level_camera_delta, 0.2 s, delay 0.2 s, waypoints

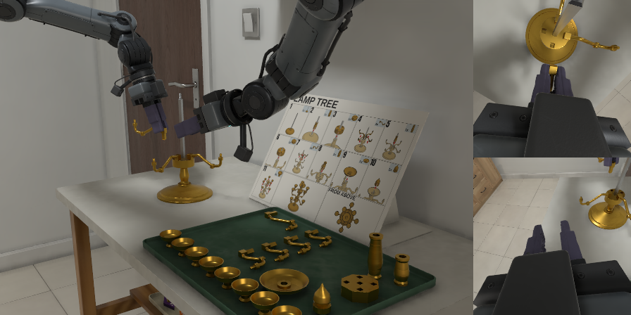R -105 211 1078, -74 37 56, 60 0 80, 27. L -208 270 1404, 30 94 -16, -48 0 -88, 11. Base. Camera 450, -1 25 97, 100 2 0

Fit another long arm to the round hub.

R499500500500499500500 L524523493500501500489 B500500500
